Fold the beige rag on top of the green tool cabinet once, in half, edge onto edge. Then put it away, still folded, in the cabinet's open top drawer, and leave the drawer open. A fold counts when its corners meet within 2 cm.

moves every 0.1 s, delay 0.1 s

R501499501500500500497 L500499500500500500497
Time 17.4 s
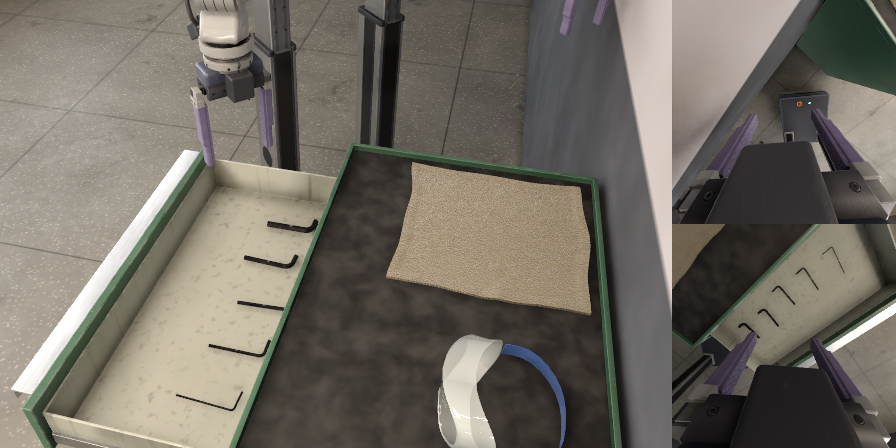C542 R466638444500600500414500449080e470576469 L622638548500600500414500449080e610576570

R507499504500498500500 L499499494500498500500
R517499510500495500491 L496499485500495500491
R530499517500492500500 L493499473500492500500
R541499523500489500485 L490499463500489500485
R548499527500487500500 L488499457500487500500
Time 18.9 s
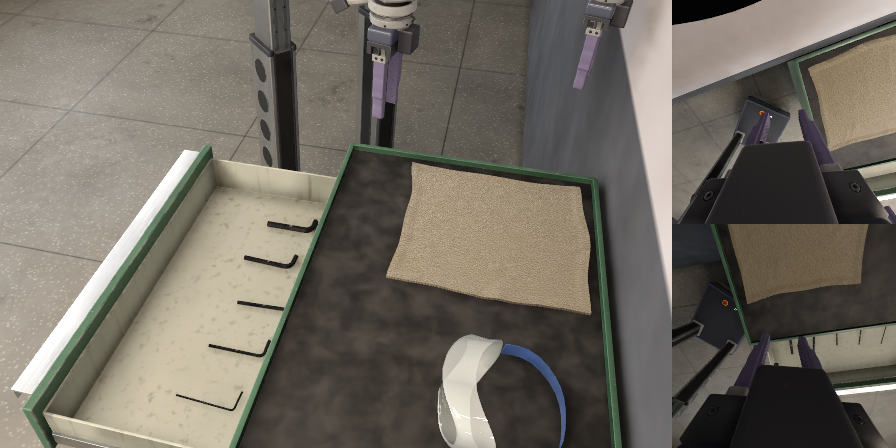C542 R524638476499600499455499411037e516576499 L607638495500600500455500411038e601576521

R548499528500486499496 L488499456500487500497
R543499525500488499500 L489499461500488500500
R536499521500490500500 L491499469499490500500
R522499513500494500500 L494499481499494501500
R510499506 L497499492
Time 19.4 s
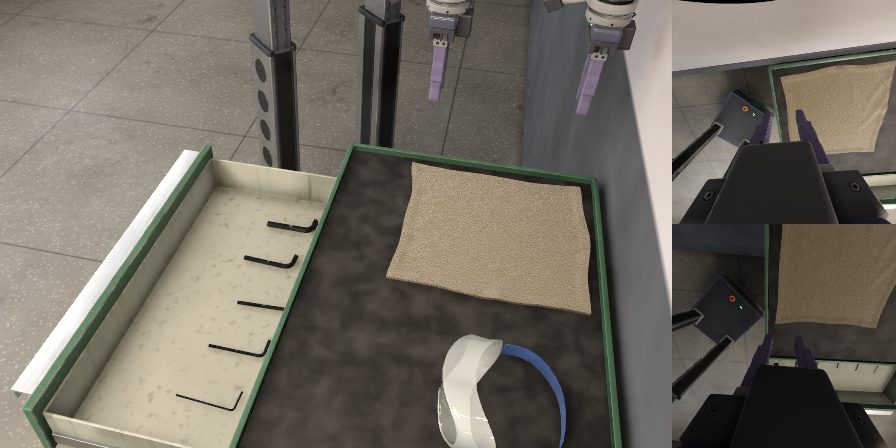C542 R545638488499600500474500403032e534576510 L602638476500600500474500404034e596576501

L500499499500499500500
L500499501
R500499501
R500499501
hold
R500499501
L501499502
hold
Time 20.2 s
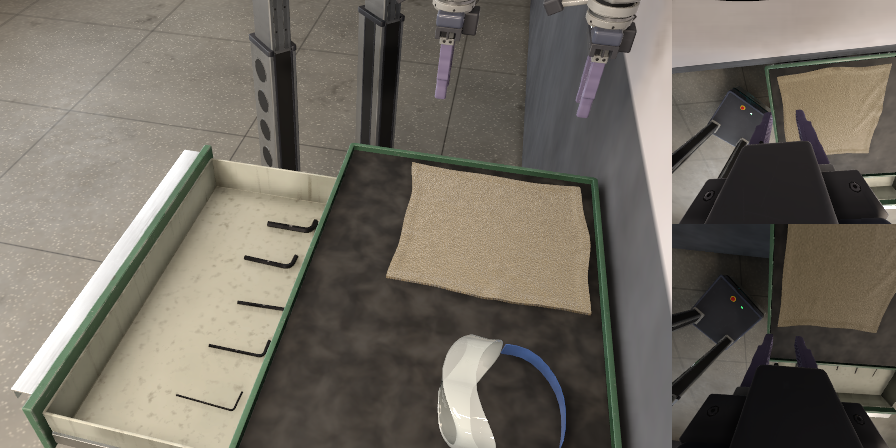C542 R547638489500600500475500403032e536576511 L601638475500600500475500403034e596576499

hold
hold
hold
R500503501e499504500 L500503500e500504500
R500509501e499510500 L500509500e500510500
R500516501e499517500 L500516501e500517500
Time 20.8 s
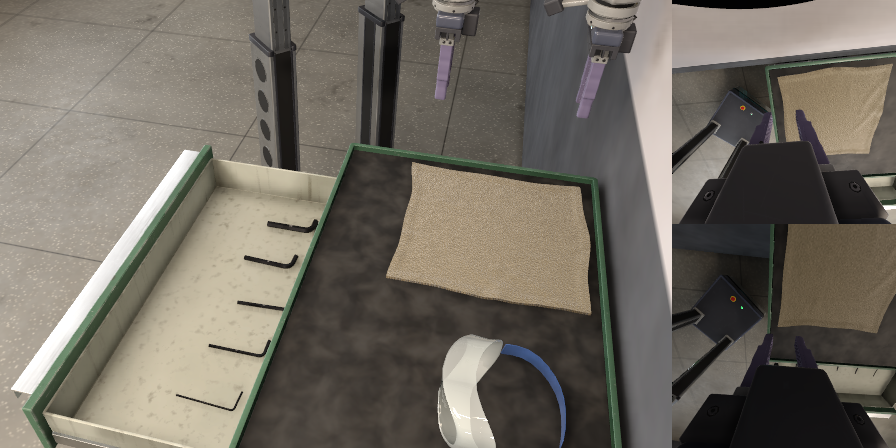C542 R547639489500600500475500403032e536576511 L602639475500600500475500403034e596576499

R500522500e499521499 L500522501e500521501
R500528500e499524499 L500528501e500524500
R500529501e499524499 L500529500e500524500
R500530501e500524500 L500530500e500524500
R500530501e500524500 L500530501e500524500
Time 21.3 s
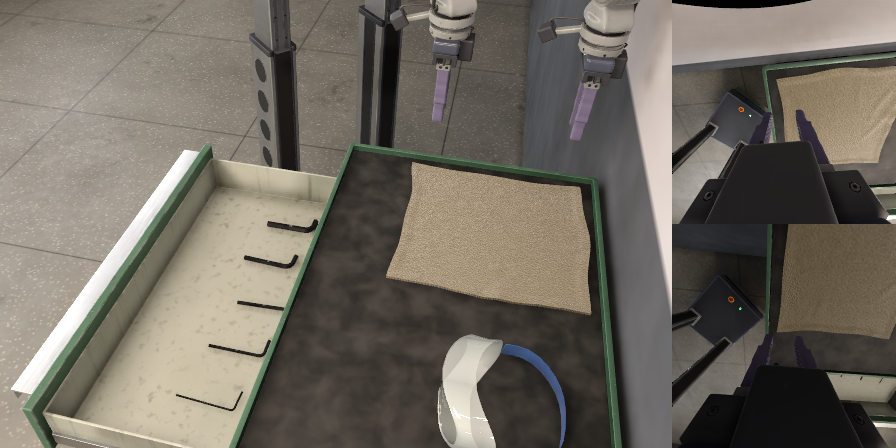C542 R546651489500600500475500403032e536586511 L602651475500600500475500403034e596586499

R500529501e500524499 L500529501e500524501
R500530501e500524500 L500530501e500524500
R500530501e500524499 L500530500e500524500
R500530500e500524499 L500530501e500524500
R500529500e500524499 L500529501e500524500
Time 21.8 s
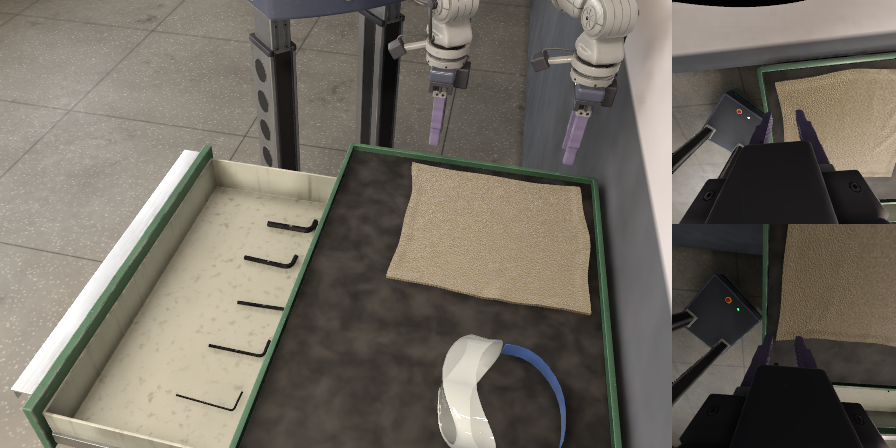C542 R546663489500600500475500403032e536599512 L602663475500600500475500403034e596599499

R500530500e500524499 L500530501e500524500
R500529501e500524500 L500529500e500524500
R500526501e500524500 L500526500e500524500
R501521501e500522500 L500521501e500522500
R501512501e500513499 L500512501e500513500
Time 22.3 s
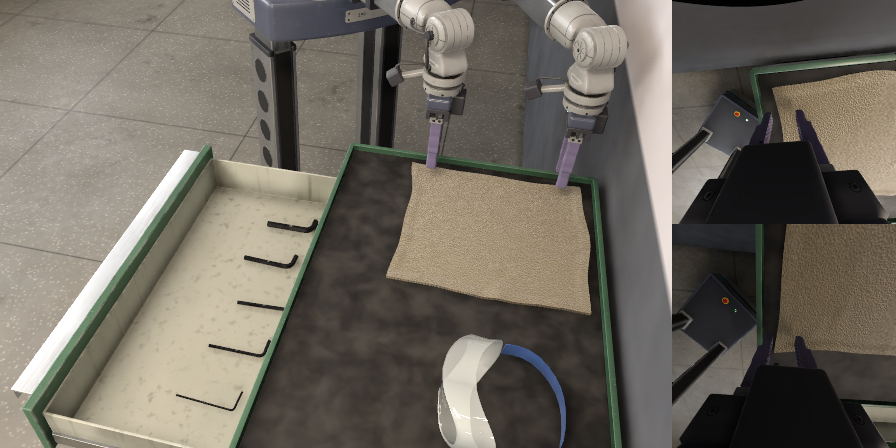C542 R546675489500600500475500403032e536611512 L601675475500600500475500403034e596611499

hold
hold
hold
R500500500
L500500500
R500501500 L500501500
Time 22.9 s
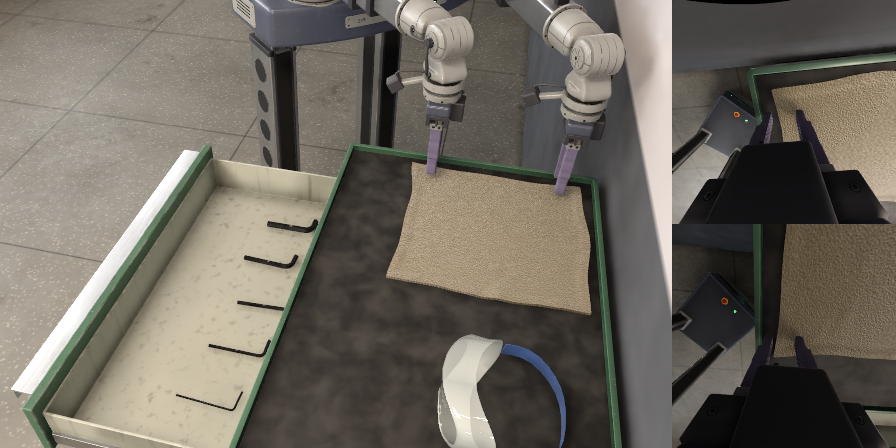C542 R547677489500600500475500403032e536615512 L601677475500600500475500403034e596615499

R500502501 L500502501
R500502501 L500502501
R500503501 L500503501
R500503500 L500503500
R500504500 L500504500
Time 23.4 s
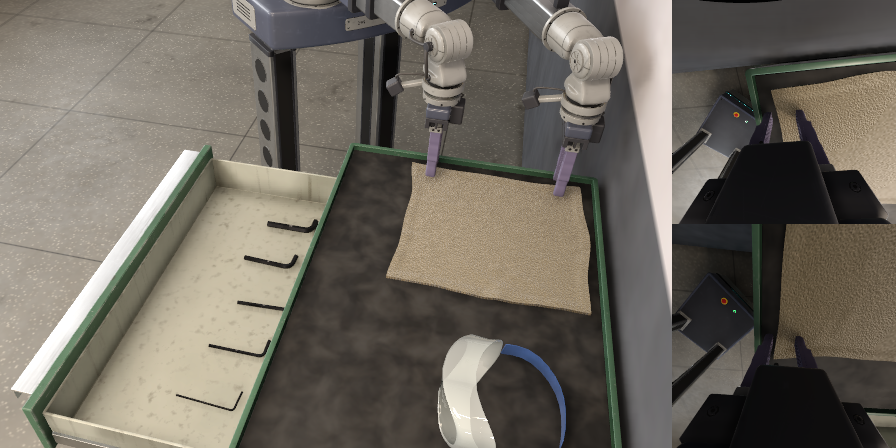C542 R547679489500600500475500403032e536616512 L601679475500600500475500403034e596616499

R500504501 L500504501
R500504501 L500504501
R500504501 L500504501
R500499500e500499500 L500499500e500499500
hold
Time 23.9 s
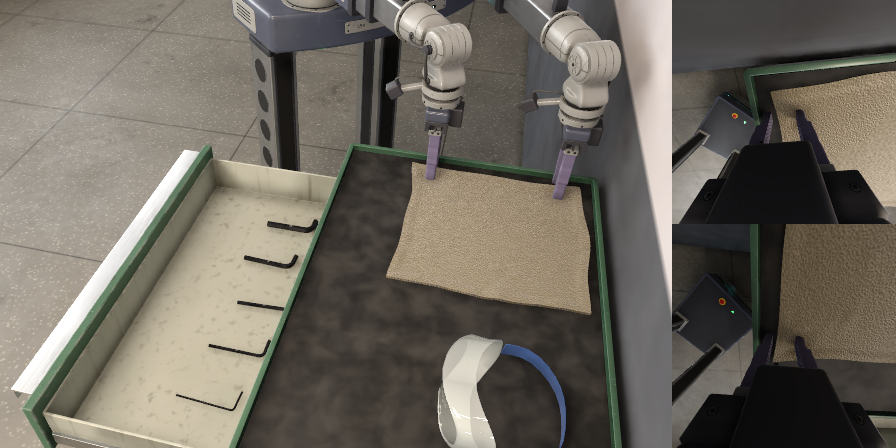C542 R547681489500600498475498403033e536618512 L601681475500600499475499403034e596618499

hold
hold
hold
R499499499500500500497 L500499499500500500497
R499499497 L500499498
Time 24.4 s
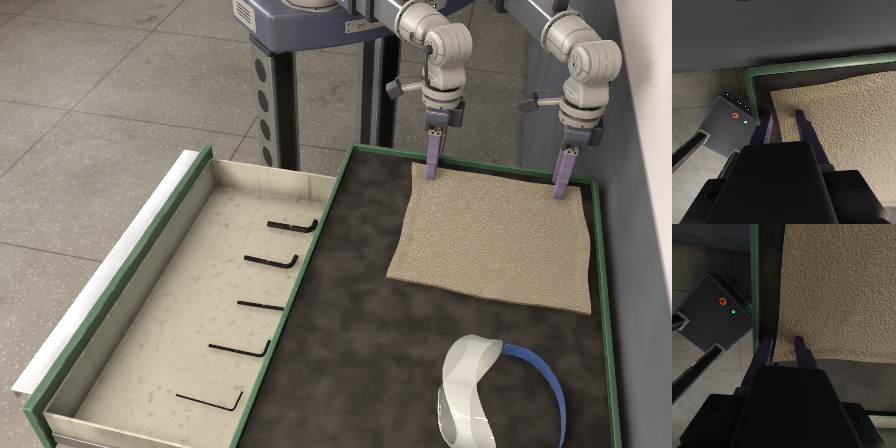C542 R547680489500600499475499403032e536618512 L601680475500600499475499403034e596618500

R498499496 L500499497
R499499496500500501500 L500499496
R499499497500500501497 L499499497
R499499497 L499499497500500500497
R499499497500500500497 L499499497
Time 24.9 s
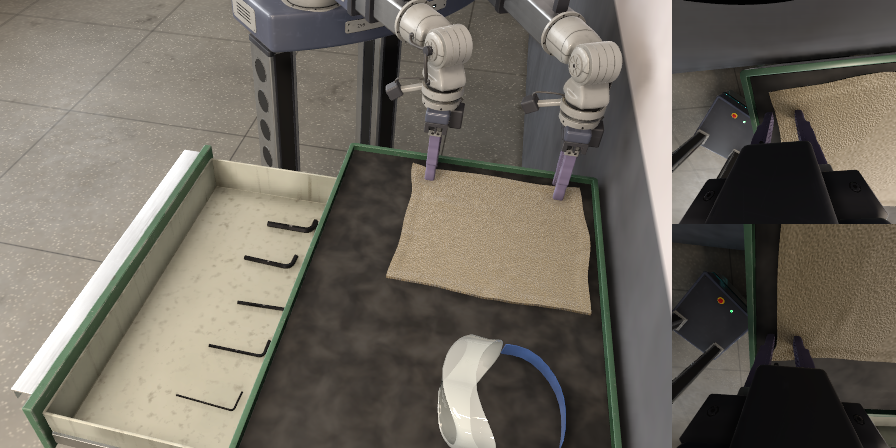C542 R546680487499600498475498403027e536618511 L601680473500600499475499403028e596618499

R499499497 L500499497501500500497
R499499497500500500497 L500499497
R499499497 L500499497500500500497
R499499498500500500497 L499499497
R500499498 L500499498500500500497
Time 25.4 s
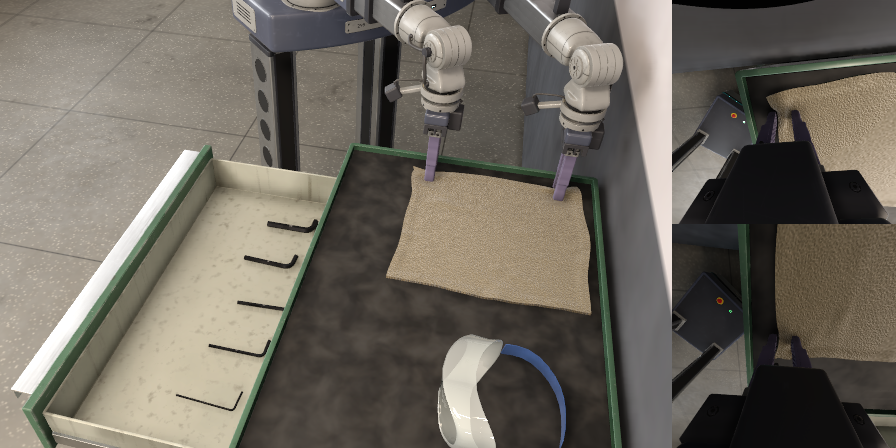C542 R546680486499600498475498403018e536618510 L601680472500600499475499403021e596618497

R500499499500500500497 L500499498
R499499498 L500499499500500500497
R500499499496500501497 L500499498495500501500
R500498499490500503500 L500498499490500502497
R500496499485500504497 L500496499485500503500
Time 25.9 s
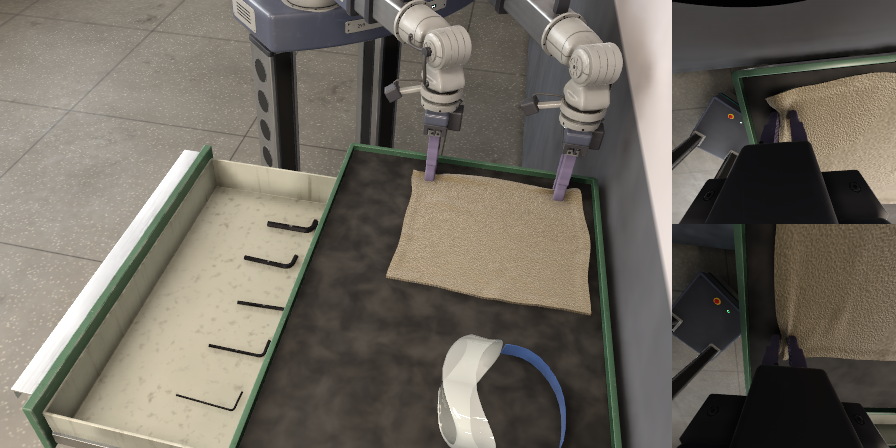C542 R546680485498600494475494403013e535618510 L601680471499600495475495403013e596618498

R500493498482500505500 L500493499483500504497
R500490498482500504497 L500490498482500505500
R499487497482500504500 L499487496482500505497
R498484493481500505500 L499485493481500504500
R498482490481500505500 L498482490481500504500
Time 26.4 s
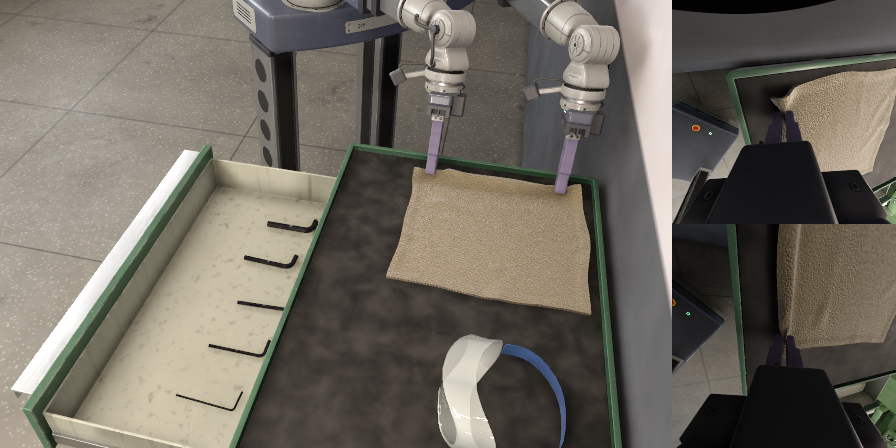C542 R545676483491593466476464410006e538618525 L600677470492594466477465409005e599618514

R497480485481500505500 L497480486481500505500
R496477480481500505500 L496477480481500505500
R494475470482499505500 L495475470481500504500
R492474461482499504500 L493474461482500504500
R490478453486500503500 L491479454486500504500
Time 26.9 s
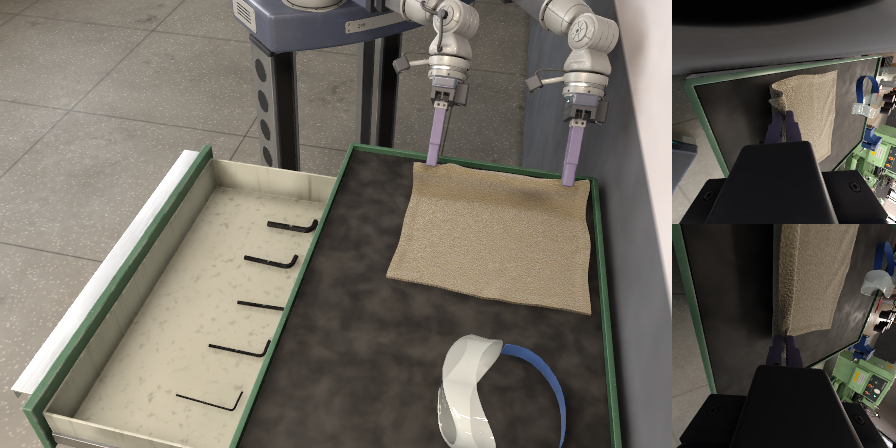C542 R543666473484577438481436425006e539618533 L598666459485577438480437425005e601618522

R490484448490500502500 L490484450491500503500
R489492446496500502500 L490492448
R489500447501500500500 L490499448500500500500
R490509450506500499500 L490508450506499498500
R491515454511500497500 L491516455511499497500
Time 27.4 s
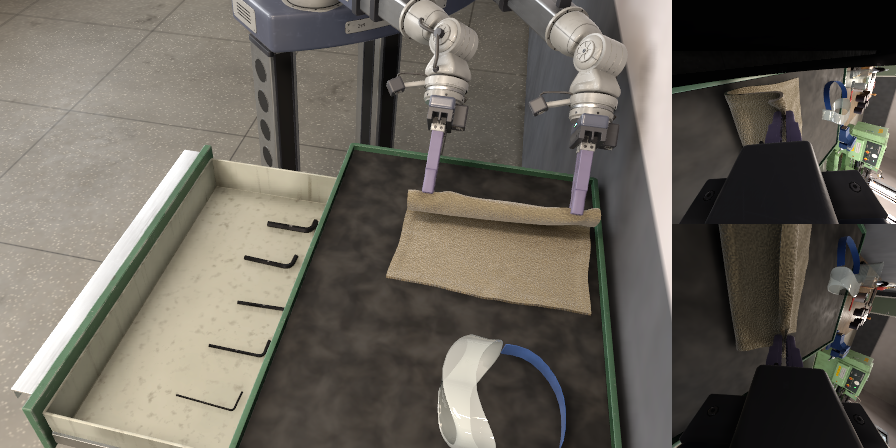C542 R538662447483571431483429432006e538618515 L593662434483571431482429431005e599618504

R493520463515500496500 L492521463515500497500
R494522473517500496500 L495522473517500496500
R497518484516499496500 L497518484516500496500
R498513491513499497500 L499512493512500497500
R499507498507500498500 L500506498507500498500
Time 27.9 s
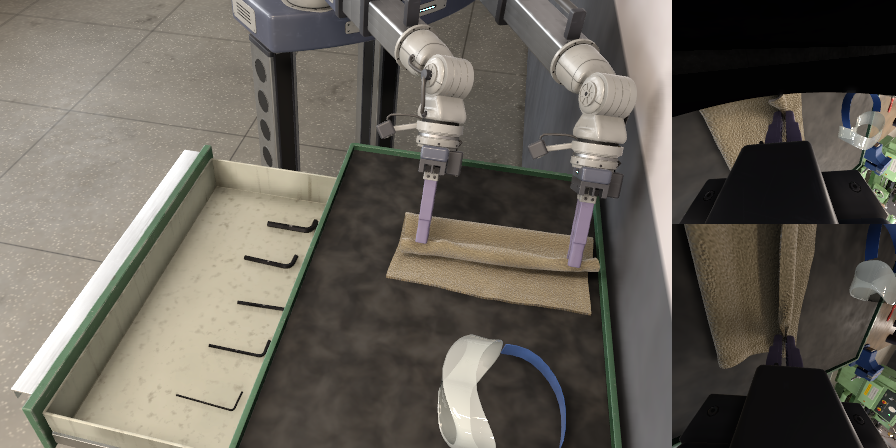C542 R535672431488586451479450416005e534618487 L591672418488587452479450416005e594618475

hold
hold
R500498501500500500500
hold
hold
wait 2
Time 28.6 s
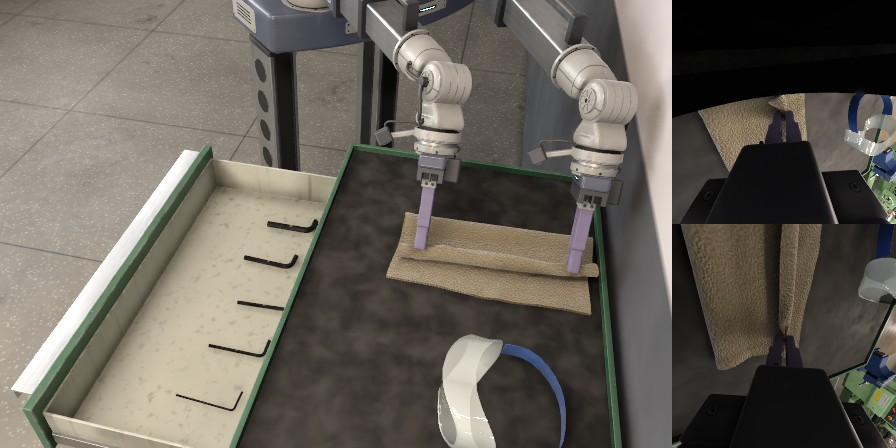C542 R535673431489588455479453414005e533618483 L590674418489589455478454414005e593618471

hold
R501501498503500500500 L499500497502500500500
R501503496505500499513 L498502495504500500513
R500502495 L498502495
R499499498501500500531 L499500498501500500531
R500498500 L500498499
R500497500499500500540 L500497499499500500540
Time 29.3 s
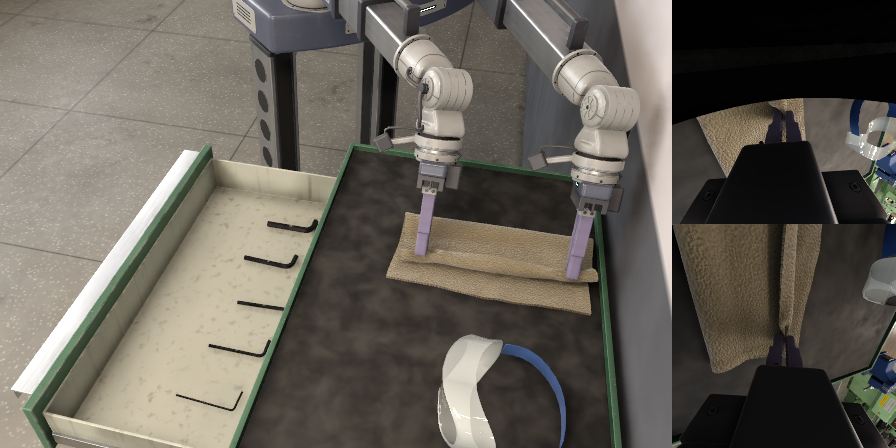C542 R535675429489590458478457412005e533618479 L590675416489590458478457412006e593618467

R500498498499500500540 L500498499499500500535
R499498498499500500500 L500498499
R499496498498500500500 L499496499498500500500
R499494499496500501500 L499494498496500501500
R500490500492500502500 L499490499492500502500
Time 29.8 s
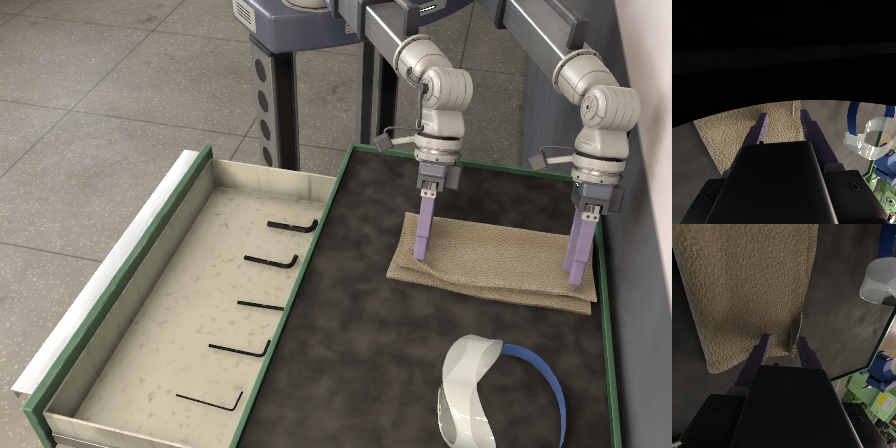C542 R535674428489590457478456413045e533618479 L590674415489590457478456413050e592618467

R500485500488501503500 L501485500489499503500
R500482501486505500500 L501484502488500503500
R500482501486509496504 L501484505489500503500
R500485501488513493500 L502484513489500502500
R499489501490515491506 L504484523490500502500
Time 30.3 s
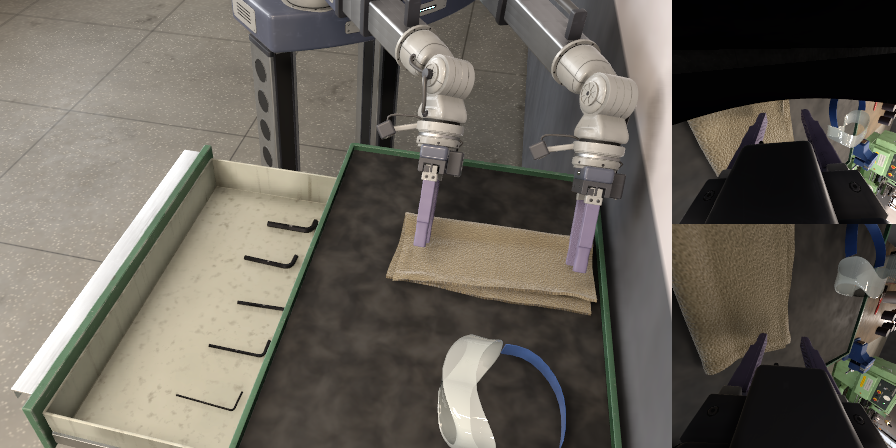C542 R534668427486580442473440425049e535618488 L590668415486581443481441422050e594618476

R499492502492515489500 L506488532493500502500
R498494503494515488500 L507494536
R498496503495515488500 L507498541
R498497503496515487503 L508499545
R498498504497514487500 L509499549
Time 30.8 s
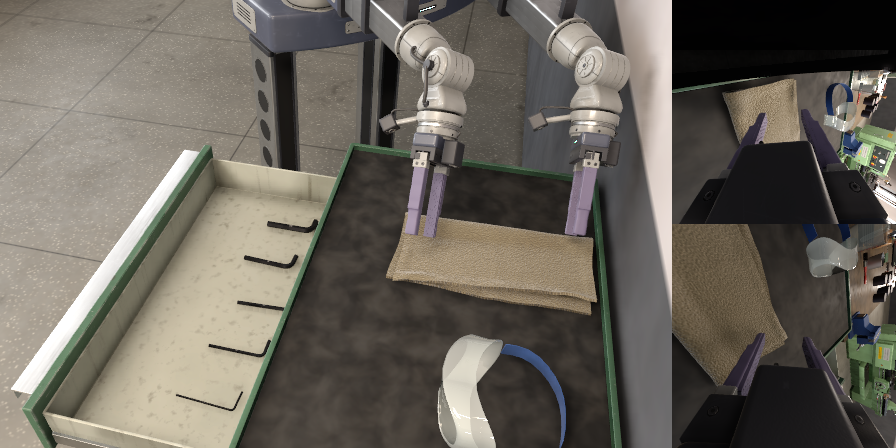C542 R534665428484575436444439443055e535618492 L592664430484574435482433428050e597618495

R497499504497515487500 L509499551
R497500504498515487500 L509499552
R496501503499515487504 L509499553
R496502503499515487500 L509500554501500500500
R497502503499515487500 L510502554502500499500
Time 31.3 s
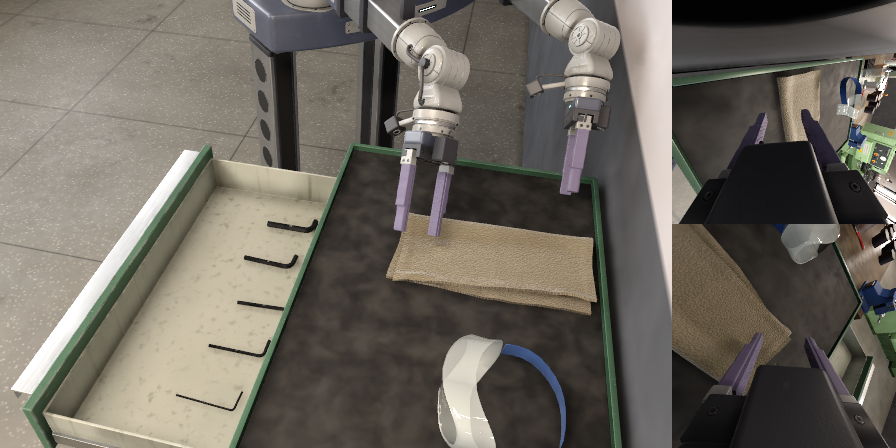C542 R532665429484575436420452464062e533618493 L597664455484574435483433428050e600618520

R497503504500515487500 L510507553506500498500
R497503504500515487503 L510512552509500498500
R497503503500515487500 L509517551513500497500
R497503503500515488500 L508519549516500496500
R498503502501516488500 L508518545517500496500
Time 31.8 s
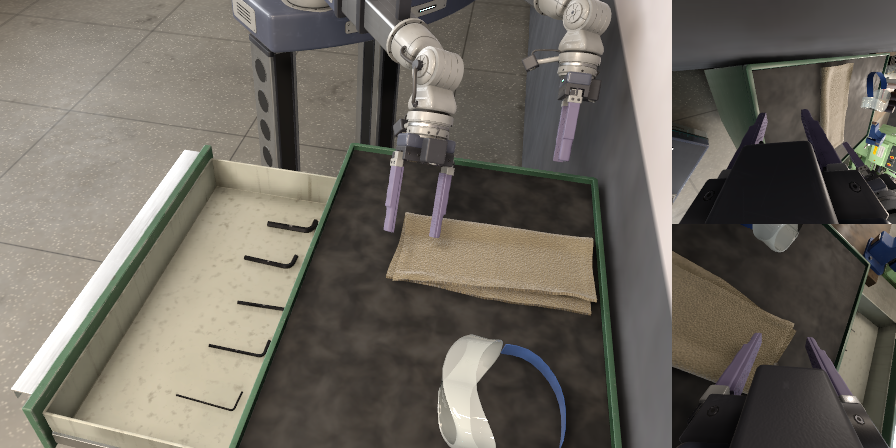C542 R531667431485578440405473488065e531618492 L602669482486581444481442421050e602618541

R498504502501516488504 L508516542516500496500
R499503502500516488500 L507513539514500497500
R499503502500515488500 L506510535512500497500
R500502501500513490500 L505506526509500498500
R500502500501510493500 L503503518
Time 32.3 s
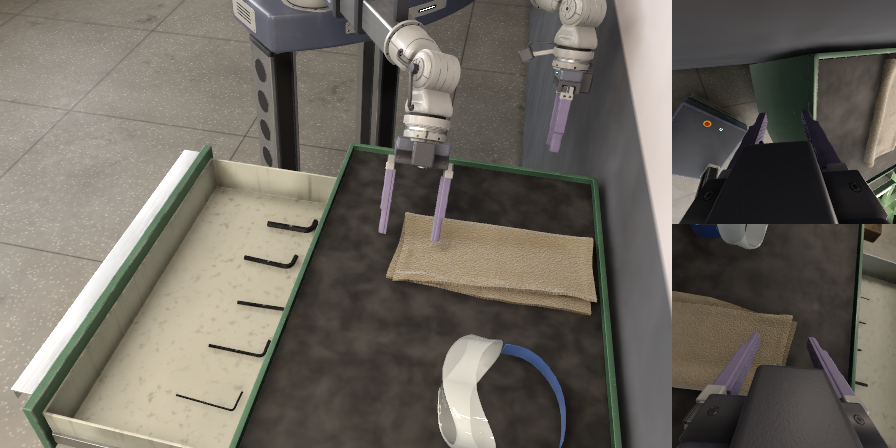C542 R530669432486582444401493515069e530618490 L605676502491594466478465409050e602618547

R500501500501506496500
hold
L500499501
hold
hold
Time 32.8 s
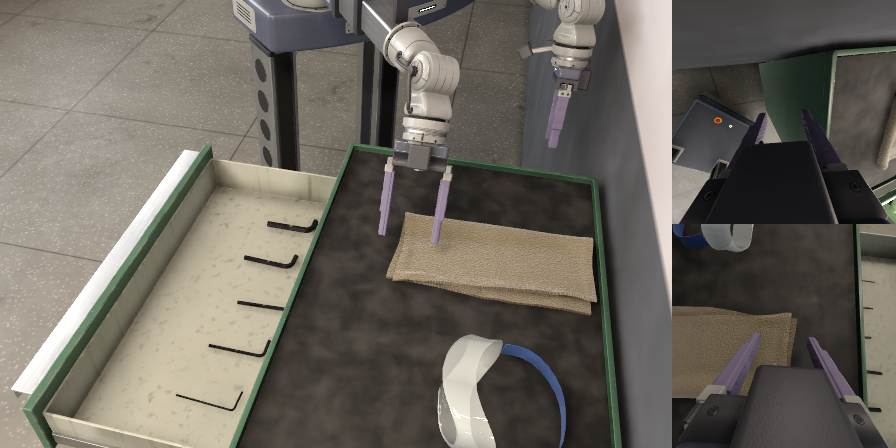C542 R530670432486583446403500524069e530618489 L606677507492595470477469408050e602618549

hold
R504499499500494500500
R510499497500489500497
R515499495500484500500
R520499493500481500500
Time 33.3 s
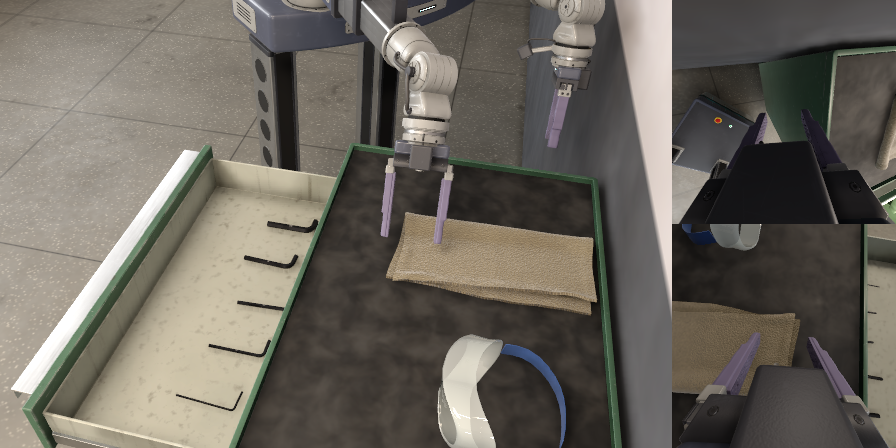C542 R531670431490583445401500517069e529618489 L606677507492595470477469408050e602618549

R523499491500480500497
R526499490500480500500
R529498490500480500497
R531498490500480499500
R532499489500480499497
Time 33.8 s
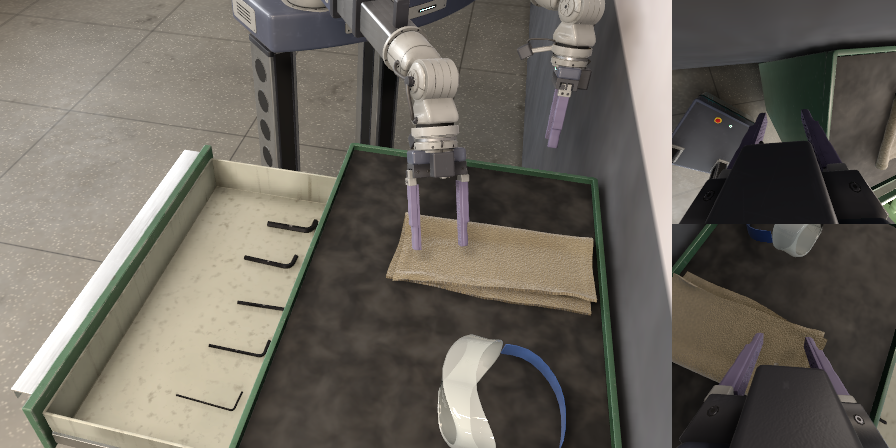C542 R543670426508583445401499484060e530618485 L606677507492595470477469408050e602618549

R532499488500480500500
R533499488500480500497
R534500488501480500500
R534501488502480501497
R534501488502480501500
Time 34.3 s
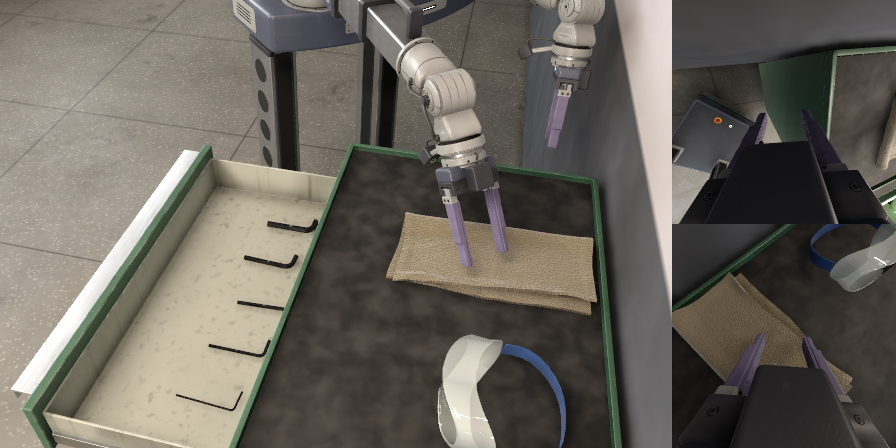C542 R560670420527583452413500451054e535618474 L606677507492595470477469408050e602618549

R533501488502480501497
R533502489502480502500
R532502489502480502497
R531502490502480502500
R528502490502480502497
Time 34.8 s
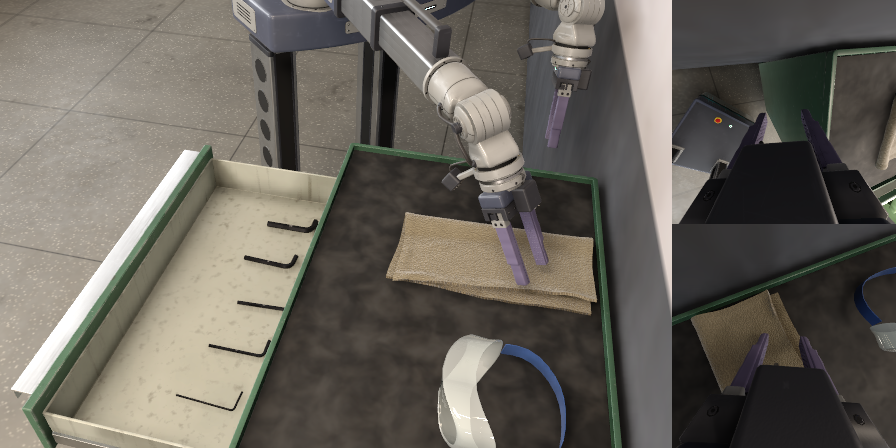C542 R576672414539586466435500424045e544618459 L606677507492595470477469408050e602618549

R526502491502480502500 L500499500
R523501491501480502497
R521500493501481502500
R516500495500484501497
R511499497500488500500 L500499501
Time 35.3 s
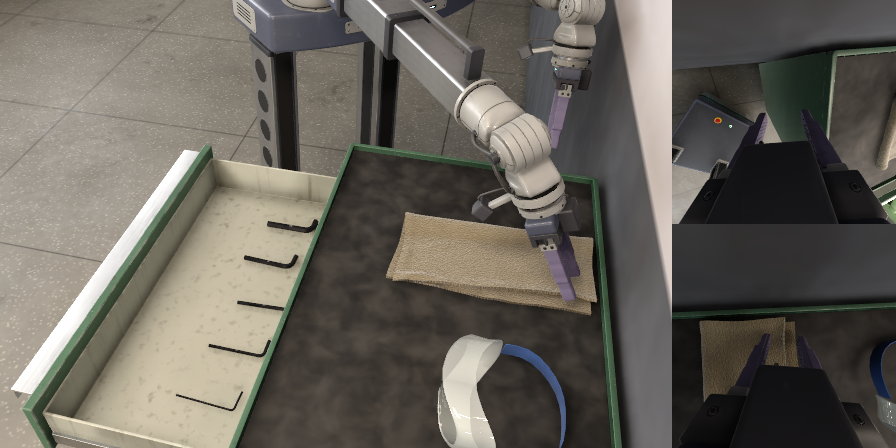C542 R589673409544588483465500406039e553618443 L606677507492595470477469408050e602618549

R505498499500493500497
hold
R500498501500500500497
hold
hold
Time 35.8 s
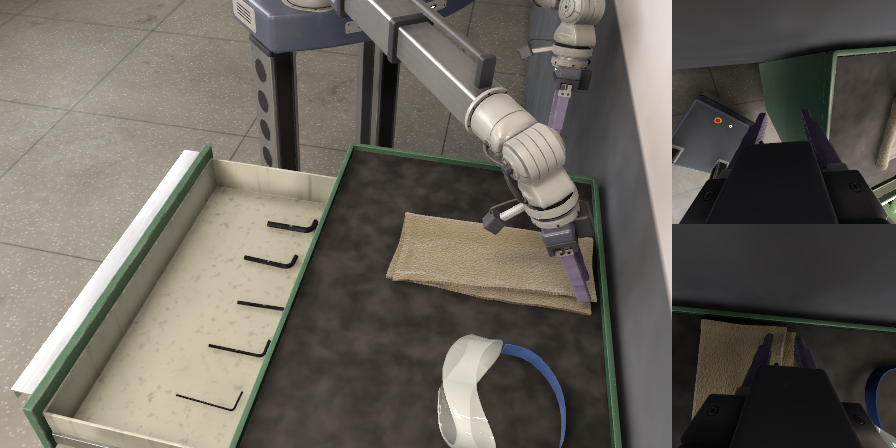C542 R592673408545588489476500403030e555618439 L606677507492595470477469408050e602618549

R500504500501500505500
R500509501503500511500
R500512501504500515500
R500511501504500516500
R499508500503500514500
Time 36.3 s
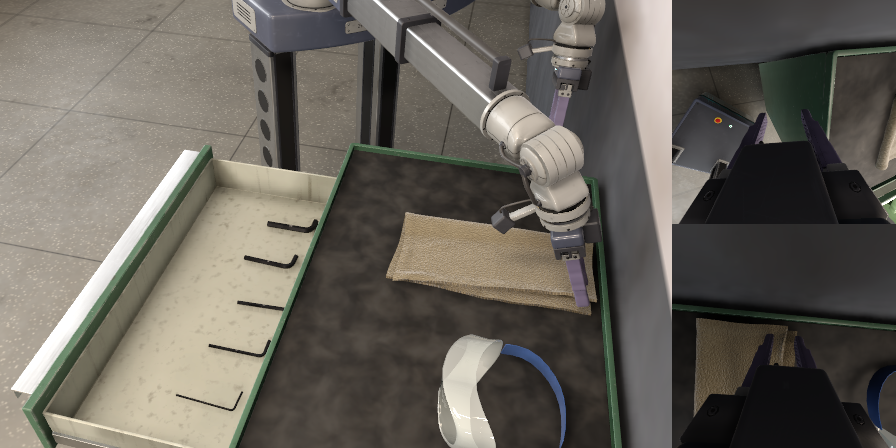C542 R592676408535593492476500403030e561618437 L606677507492595470477469408050e602618549

R500505501503500511497
hold
R500500502
R500499504
R501499505
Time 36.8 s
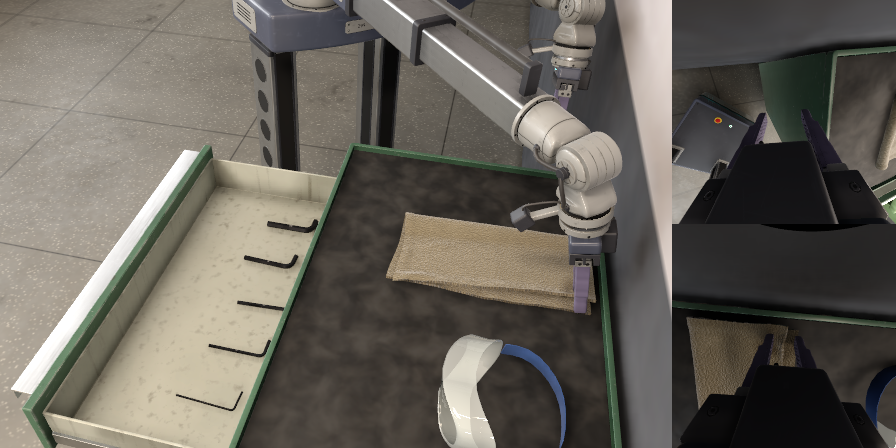C542 R592679408520598496476501403030e569618434 L606677507492595470477469408050e602618549

R501499505500500500497
R501499505
R501499504500500500497
R501499503
R501499502499500500497
